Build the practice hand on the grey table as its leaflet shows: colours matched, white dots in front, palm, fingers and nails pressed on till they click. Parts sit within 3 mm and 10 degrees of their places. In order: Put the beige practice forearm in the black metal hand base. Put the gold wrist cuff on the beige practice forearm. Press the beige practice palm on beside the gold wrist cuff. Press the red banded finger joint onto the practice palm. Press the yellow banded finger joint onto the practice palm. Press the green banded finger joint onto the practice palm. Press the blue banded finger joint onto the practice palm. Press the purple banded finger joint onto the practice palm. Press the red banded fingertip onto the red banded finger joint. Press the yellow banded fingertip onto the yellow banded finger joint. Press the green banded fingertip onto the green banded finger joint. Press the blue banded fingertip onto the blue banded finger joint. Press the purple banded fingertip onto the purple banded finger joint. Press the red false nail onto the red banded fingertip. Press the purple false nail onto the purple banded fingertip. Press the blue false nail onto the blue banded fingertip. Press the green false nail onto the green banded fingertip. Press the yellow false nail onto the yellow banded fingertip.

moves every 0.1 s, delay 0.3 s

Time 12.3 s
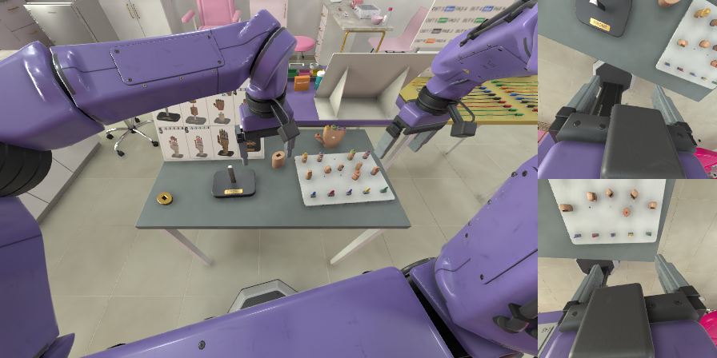C554 R586586335499600503597500524094e549502267 L498581326502600498597498525094e431529279 E486554

hold
B500500504
B500500515
B500500530
R498500500 L498500500 B500500545
R497499501 B500500556
B500500565
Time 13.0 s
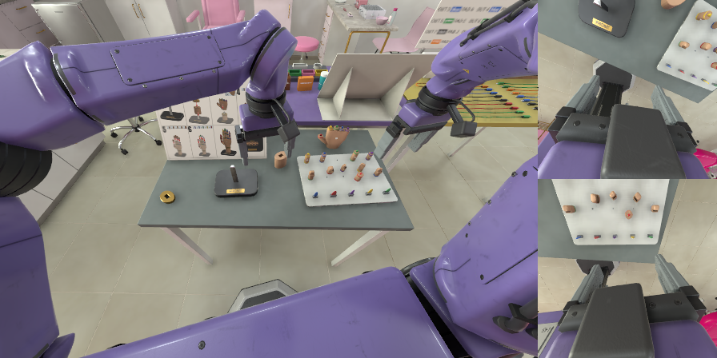C554 R586586335499600503597500524094e549502267 L498581326502600498597498525094e431529280 E486554

B500500570
L499500499 B500500573
B500500572
B500500568
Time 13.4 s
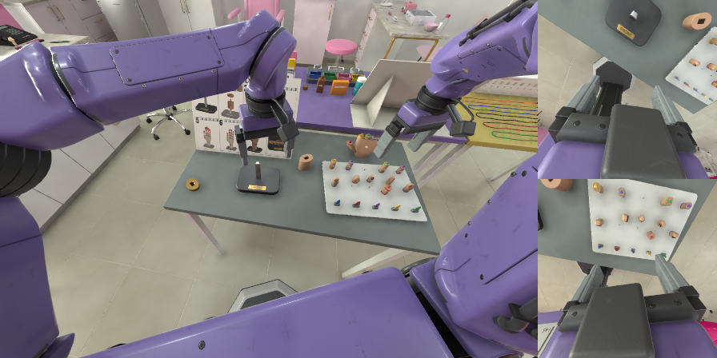C554 R586586335499600503597500524094e551502266 L498581326502600498597498525094e432529281 E486554

L500499500 B500500560
B500500550
B500500538
L502500500 B500500523
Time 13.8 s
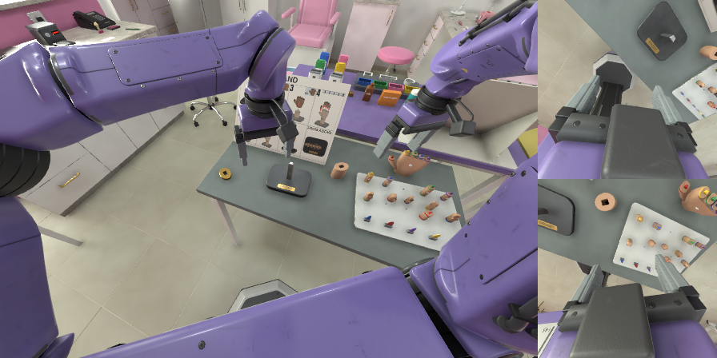C554 R586586335499600503597500524094e551502266 L498581326502600498597498525094e432529281 E486554

R501500499 B500500509
R502500499 L502500500
hold
hold
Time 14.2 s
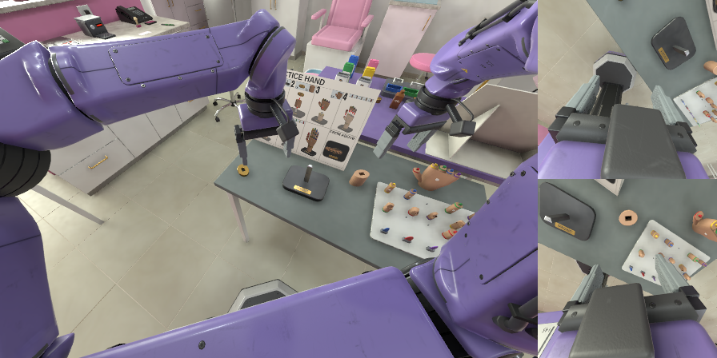C554 R586586335499600503597500524094e550502267 L498581326502600498597498525094e431529279 E486554

hold
hold
E490497
E465489
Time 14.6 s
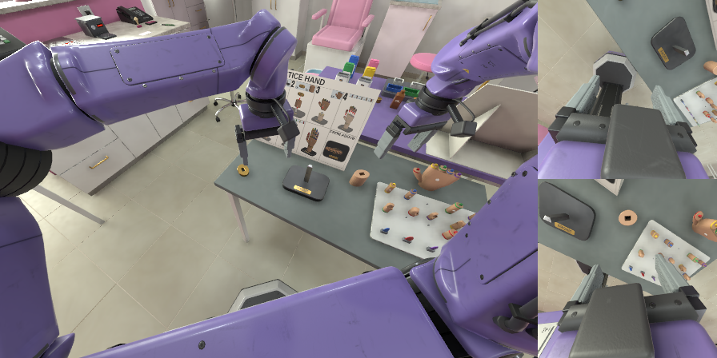C554 R586586335499600503597500524094e549502267 L498581326502600498597498525094e431529279 E486554

E433479
E409471
E405470
E423476
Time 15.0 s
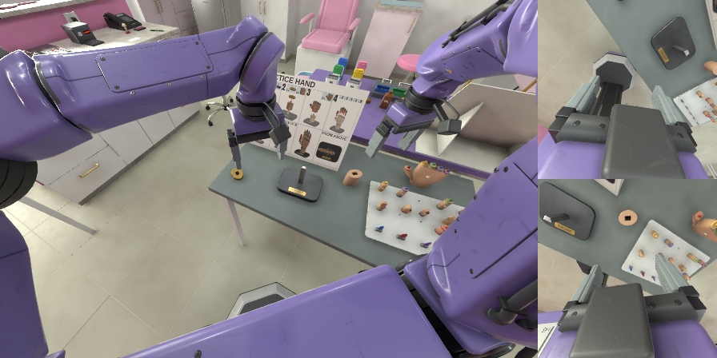C553 R578586340499600503595500531094e546503271 L491581325502600498595498533094e427529273 E482552

hold
hold
hold
hold
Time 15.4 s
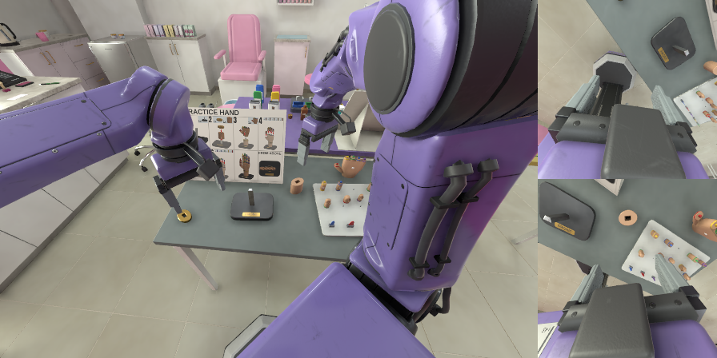C546 R533589359498600503577500563094e529505282 L458583313503600499576498565094e417532241 E461546

hold
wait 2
R499502501500494500467 L494497492500496500500
R498505503500487500500e498501505 L487495482500492500500
R496511506500479500500e495503510 L477496468500486500500
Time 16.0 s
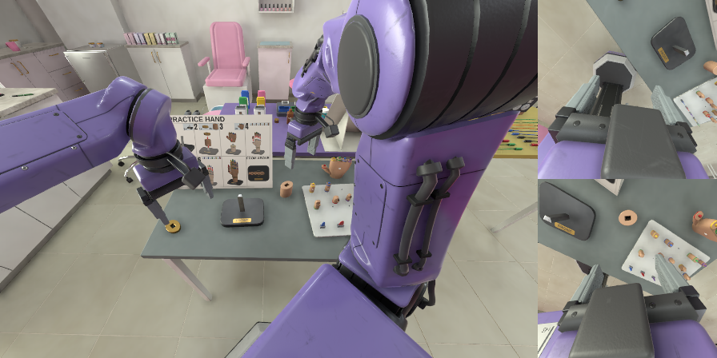C545 R527589360498600503574500567094e527505283 L454584311503600500573498568094e417532237 E458545

R495517509500472500500e497503515 L470499458500482500500
R494524511500466500500e496505519 L465501451500479500500
R494529512500462500500e500505523 L464503448499478500500
R493533513501460500500e505505525 L464504447499477500500
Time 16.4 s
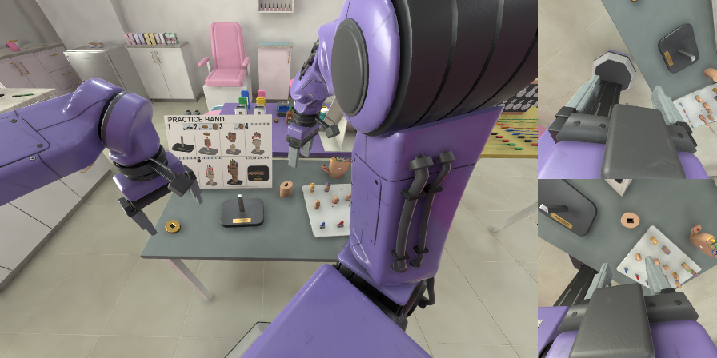C545 R526592361497600502561500579061e526506285 L448583303503600500565498576094e412531232 E458545

R493534513501459500500e511505527 L463506447499477500500
R493534512501461500500e512507528 L463507448499477500500
R494533510501464500500e511508527 L464507448499477500500
R494531510501467501500e510509526 L464508449499477500500
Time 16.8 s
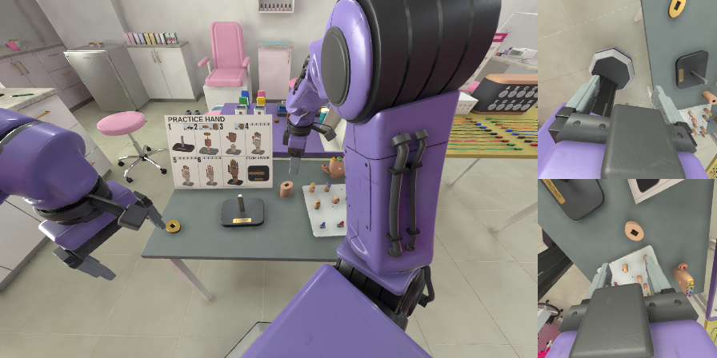C545 R525602366497600500517501599061e526508294 L436584283503600502541497591094e399531213 E458545

R494529509500470500500e509510525 L464509449499477500500
R495527509500474500500e507510523 L465511448498477500500
R495527507501478500500 L464511447498477500500
R497525506501483500500 L464511447499477500500
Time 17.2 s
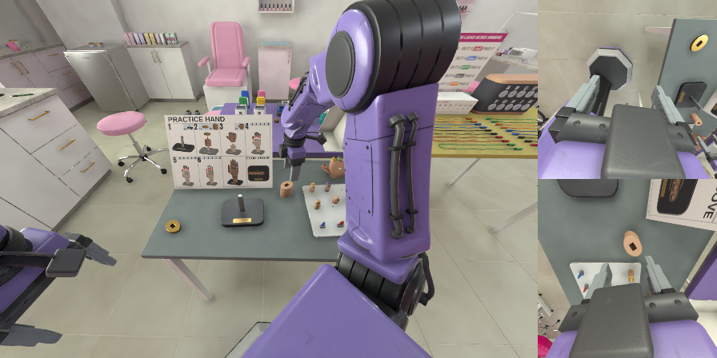C545 R524614371497600499472500596061e530510304 L423587264503600503513497599094e392536191 E458545

R498522504501487500500 L463511447499477501500
R499516502 L462511447499477501500
R499511500500496501500 L462512448499477501500
R499507499 L462514448498477500500
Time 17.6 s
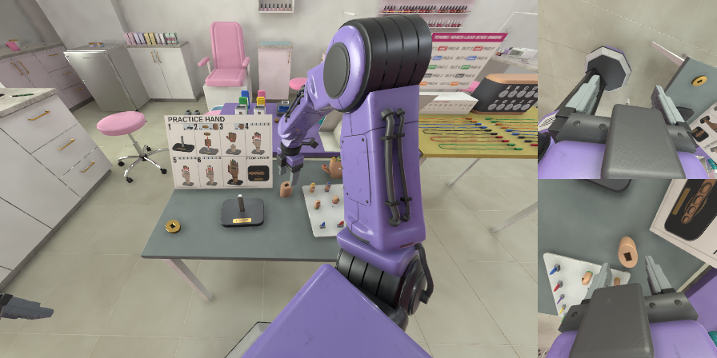C545 R522624374497600498447501585061e532514312 L411591244503600503484497599094e390547169 E458545

L464516450498477500500
R500501500 L466517451498477500500e521555471
L468518454499478500500e526543473
L470519456498480500500e529528473
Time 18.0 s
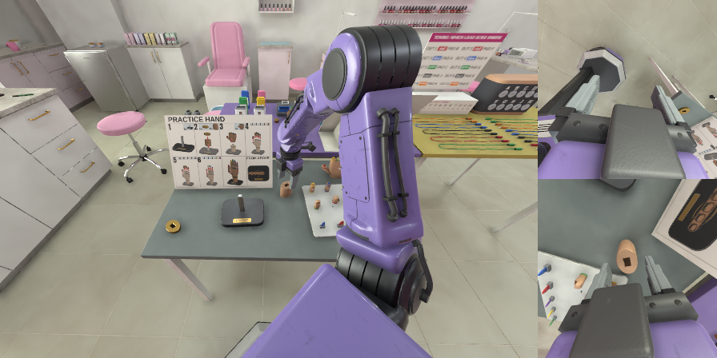C545 R522628375497600497443500582061e533517316 L397595225502600504456497590094e394567150 E458545

L472519460498482501500e529516475
L476518467498486501500e525509480
L481518474499489501500e522505484
L487517483499492501500e516503489
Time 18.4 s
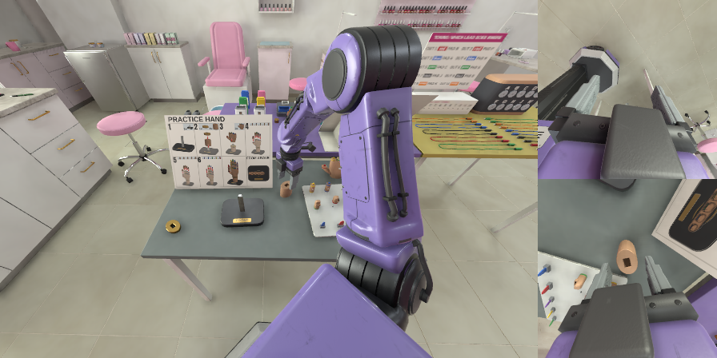C545 R522628375497600498443500582061e533517316 L387602209502600504434498575094e403585140 E458545

L492515490499495500500e510501493
L496509495e506500495
L498504498
hold
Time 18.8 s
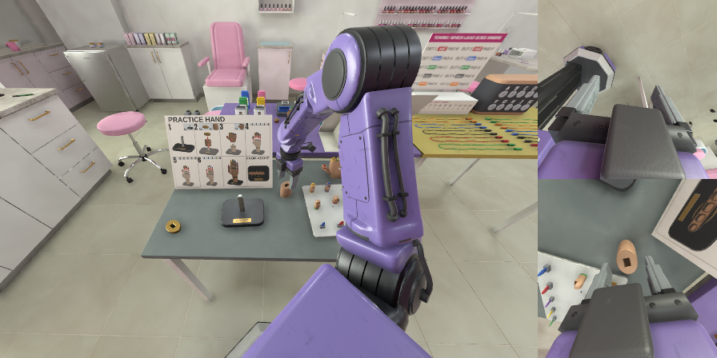C545 R522629375497600498443500582061e533517316 L381609200500600503424498565094e412588133 E458545

hold
R500509500500499500500
R500518500500498500500
R500524500500497500500
R500524500500497500500
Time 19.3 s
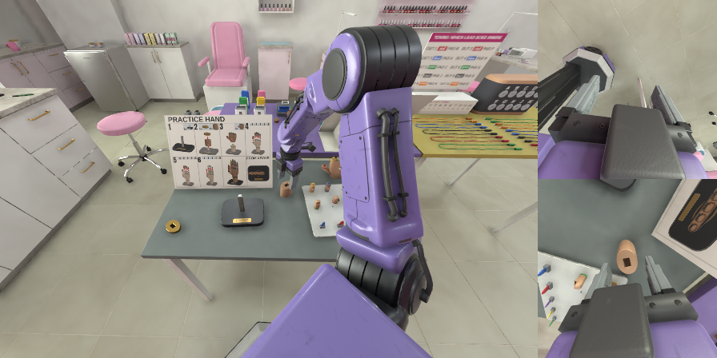C545 R522629375497600498443500582061e533517316 L380610199500600503424499565094e413588132 E458545

R500519500501497500500
R500512500
R501506500
R501503500
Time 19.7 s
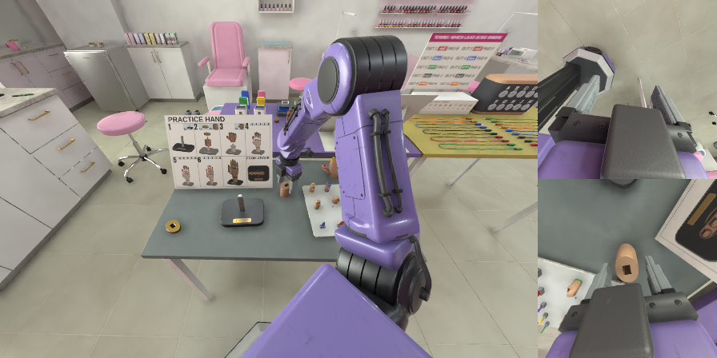C545 R522636375497600497440500580061e533520320 L380610199500600503424499565094e413588132 E458545

hold
hold
hold
R500500500500500500460
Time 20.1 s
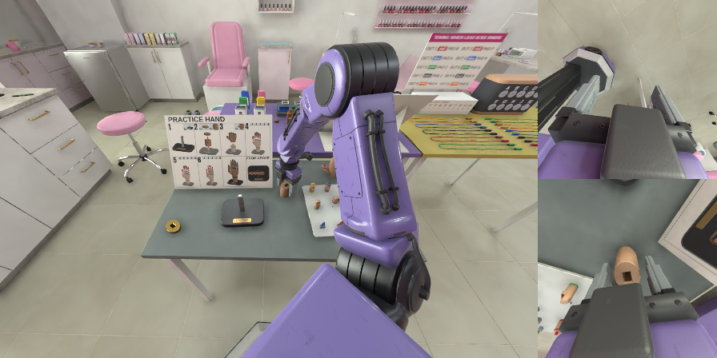C545 R522639375497600498439500579061e532521322 L380610199500600503424499565094e413588132 E458545

R500500500500500500460
R500500500500500500460
R500500500500500500490
R500500500500500500490
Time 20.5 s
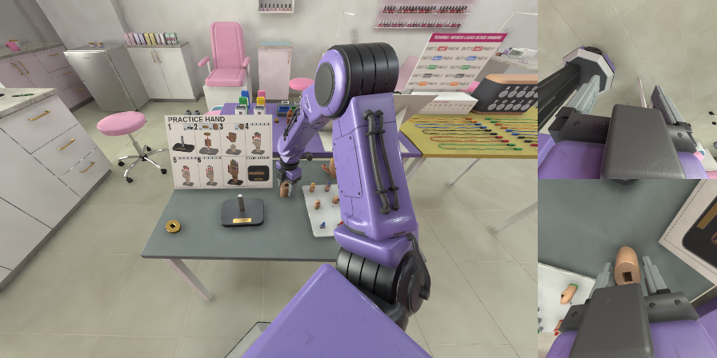C545 R522639375497600498439500579040e532521322 L380610199500600503424499565094e413588132 E458545

R500500500500500500490
R500498500
R499488499
R497475497500501500500
R487463492500505500500e493482474
R476456485500510500500
R464456479499514500500
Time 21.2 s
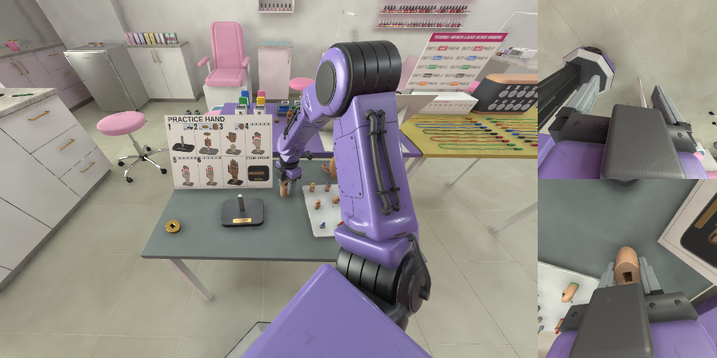C545 R522637374497600498439500579040e533521321 L380610199500600503424499565094e413588132 E458545

R458459476499517500500
R454463475499519500500
R453466474499520500500
R453470473499519500500
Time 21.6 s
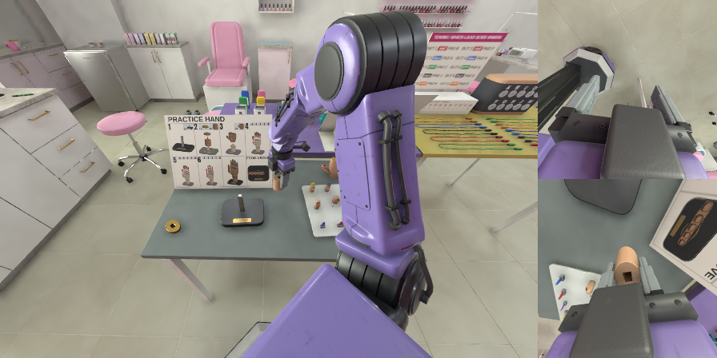C545 R513622369497600499450499587040e529514310 L380610199500600503424499565094e413588132 E458545

R455474472499518500500e477498466
R458480475500517500500
R462486478500515501500
R469493482499513501500e491501488
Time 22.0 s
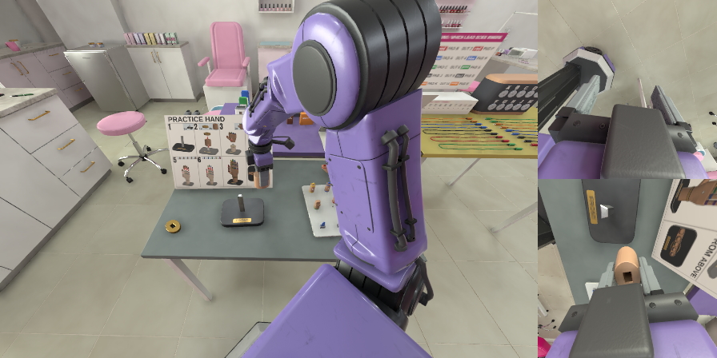C545 R496610359497600499472500596040e521510296 L380610199500600503424499565094e413588132 E458545

R476499486499510501500e497500496
R484504490499507500500e501500502
R490506494500504500500e502500505
R496505497e504499506
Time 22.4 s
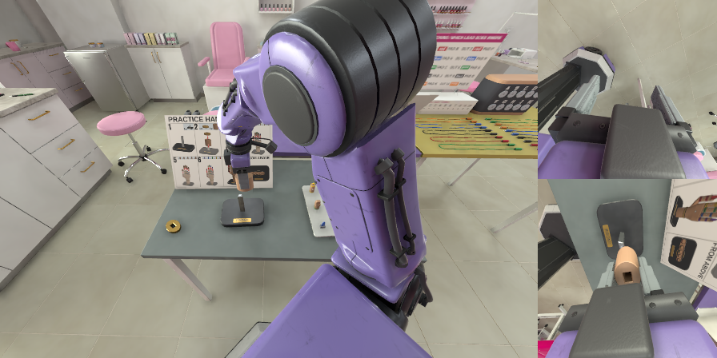C545 R483605351497600500491500600040e514510287 L380610199500600503424499565094e413588133 E458545

Re505499505
hold
hold
hold
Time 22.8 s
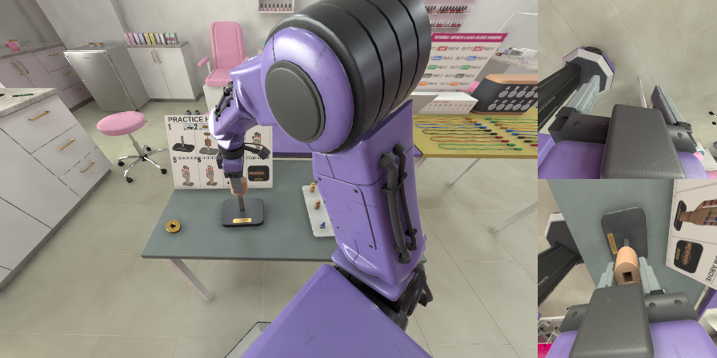C545 R479607348497600500496500600040e515510288 L380610199500600503424499565094e413588132 E458545

R499505499
R498510499
R499515500
R499517501
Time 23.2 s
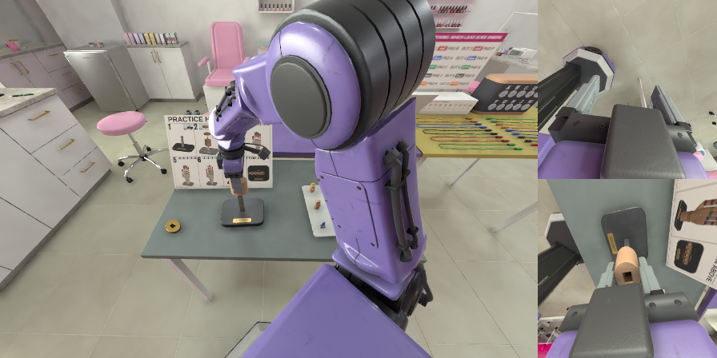C545 R479607348497600500496500600040e516510288 L380610199500600503424499565094e413588132 E458545

R499521500
R500525499
R499530499
R499532499
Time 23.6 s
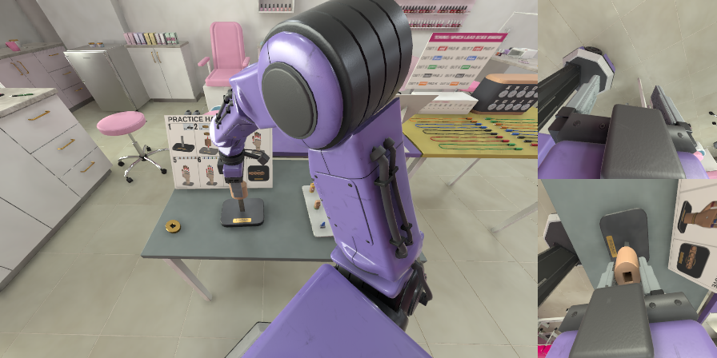C545 R479613348497600500496500600040e514511290 L380610199500600503424499565094e413588132 E458545

R499531500
R499529500
R498524500
R498519500
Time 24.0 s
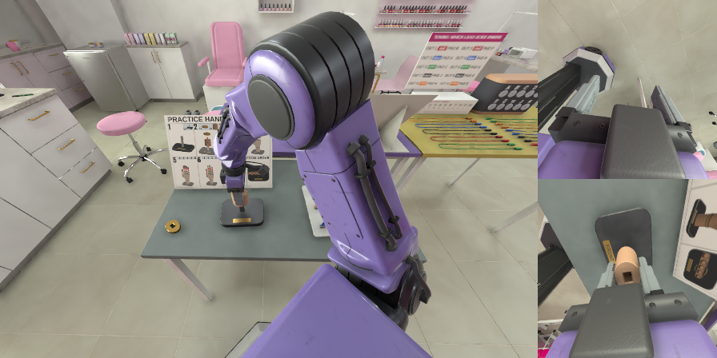C545 R479624348497600500495500600040e510514294 L380610199500600503424498565094e413588132 E458545

R497514500
R497510500
hold
R497502500
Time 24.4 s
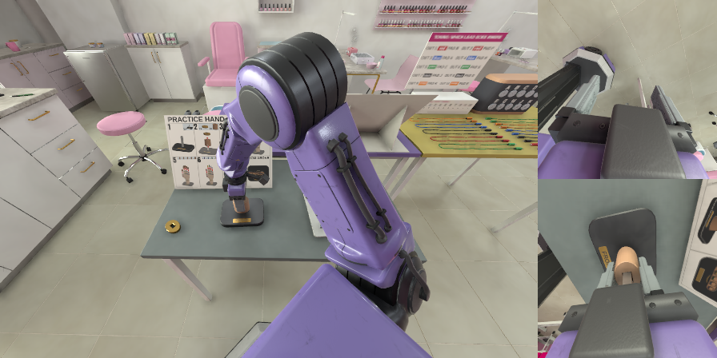C545 R479632348497600500496500600040e507518299 L380610199500600503424498565094e413588132 E458545

hold
hold
R499500500
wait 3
R499500500500500500525
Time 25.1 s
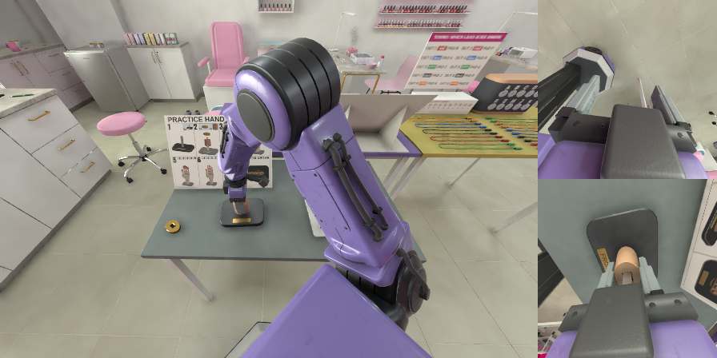C545 R478634348497600500496500600040e506519301 L380610199500600503424498565094e413588132 E458545

hold
hold
hold
R500495500
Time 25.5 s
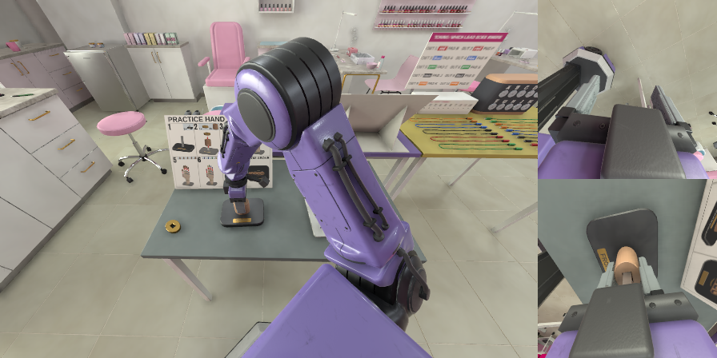C545 R479634348496600500496500600055e507519301 L380610199500600503424498565094e413588132 E458545

R500485500
R499471500
R499456500
R499445499
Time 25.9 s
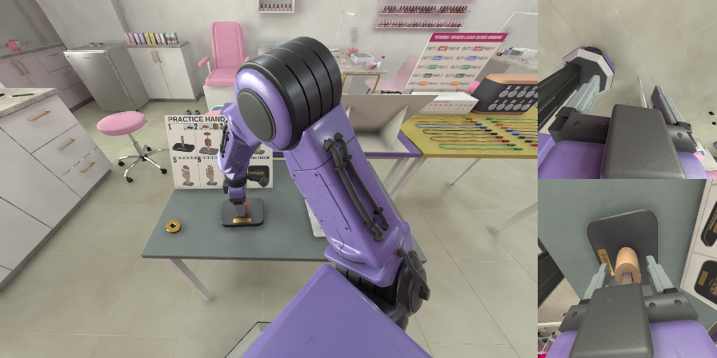C545 R479633348497600500496500600065e507519301 L380610199500600503424499565094e413588132 E458545

R498439499 L501500499
R489446496500503500500
R470469492499510500500e497499489
R452494488499515500500e484508504
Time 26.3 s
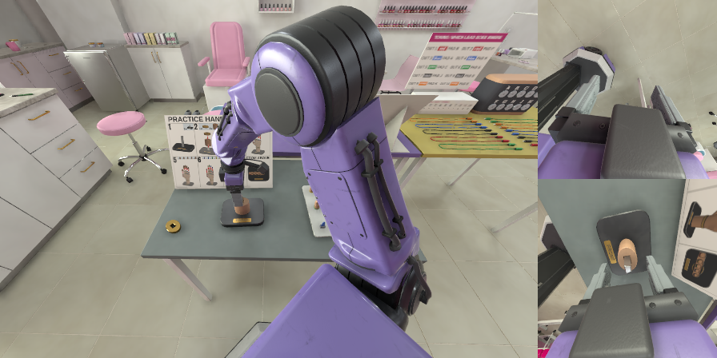C545 R478617348496600500496500600065e512513294 L380610199501600503424499565094e413588132 E458545

R442513486499518499500e476516513
R440521486500519500500e474520518
R442526486500518500500e474523521
R443529485500518501500e474527523
